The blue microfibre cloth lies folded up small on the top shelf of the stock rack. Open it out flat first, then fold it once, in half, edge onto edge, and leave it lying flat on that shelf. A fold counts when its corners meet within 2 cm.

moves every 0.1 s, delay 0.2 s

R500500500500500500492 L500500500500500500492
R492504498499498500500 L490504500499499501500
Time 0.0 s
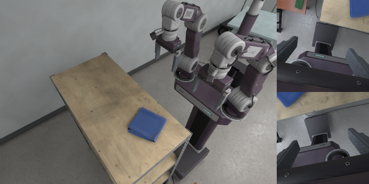C549 R533645423500600500439500579110e571608462 L569648368500600500439500579110e622609388

R478510494497495501483 L474511501496499503483
R466515490495493502500 L460518501495498505500
R459518488494492503490 L452522500494498506490
R458520487494492503500 L450524500494498507500
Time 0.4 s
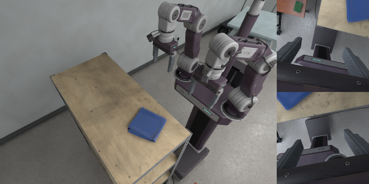C549 R525649421500600496434503575093e568609460 L560652368496600496437501578093e618610388

R458521487494492503491 L450525500494498508491
R460521488493492504500 L452525501494497508500
R461521488493492505491 L453525501493497508491
R461521488494492505500 L453525501493498508500
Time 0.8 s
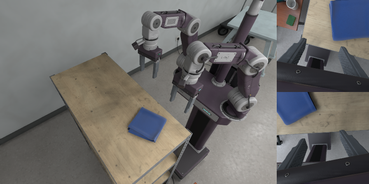C549 R507658416498599487426507567074e560611457 L539663368488598487434502575074e608613388

R461522488494492505491 L453526501494498508491
R461523487494492505500 L453527500494498508500
R461524488494492505491 L454528500494498508491
R461524488494492505500 L454528501494498508500
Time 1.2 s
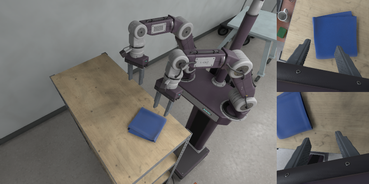C549 R490668411494597478418508557056e550614454 L519674369479595477432503573056e596619390

R462525488494493505493 L455528501495498508493
R464525489495493505500 L457528500495498508500
R466524489495493505495 L459528500495499507495
R471521490495494505500 L465524500495499506500
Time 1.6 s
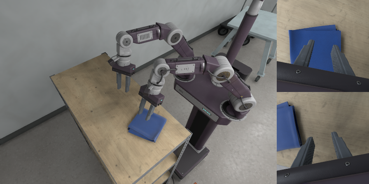C549 R473679406492595470412507546040e538621451 L500687369471591469429501570040e583629392

R477517492496496505500 L472520500496499506500
R487510494497497503500 L483512500
R496503497499499502500 L494504500
hold
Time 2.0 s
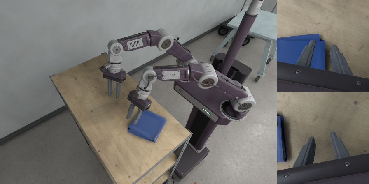C549 R463687403490593464408505540035e530628450 L487696369466587464428501569035e574639393

L503499499499500501500
hold
hold
hold
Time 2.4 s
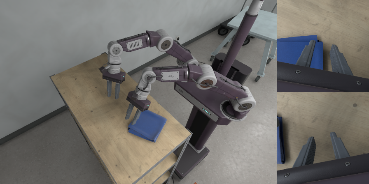C549 R463687403489593464408504540035e530628450 L487696369466587464428500569035e574639394

hold
hold
R504498499 L504498499
hold
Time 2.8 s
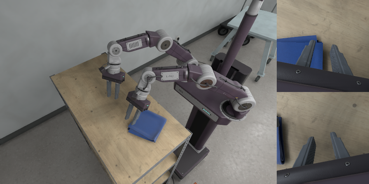C549 R462687403489593464408504540035e530628450 L486696369466587464428500569035e574639394

R503498500
hold
R502499500
L502500500501500500500
L501503498503501498500
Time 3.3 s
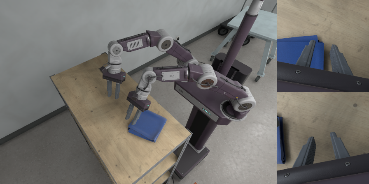C549 R463687403489593464408504540035e530627450 L487696369465587464428500569035e575639394

L501507497505502496500
L501512498505502496500
L501515499503501497500
L502515499
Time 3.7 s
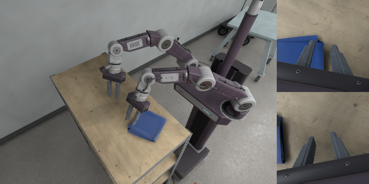C549 R463687403489593464408504540035e531627450 L487698369468589468429500571035e572644391

L502511500
L503505501
hold
L502499500
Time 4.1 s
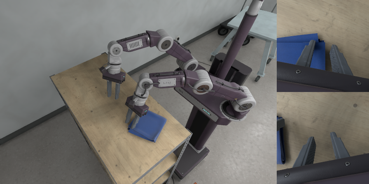C549 R463687403489593464408504540035e531627450 L486704368470591470429500571035e571645391

L502499499501500500465
hold
hold
hold
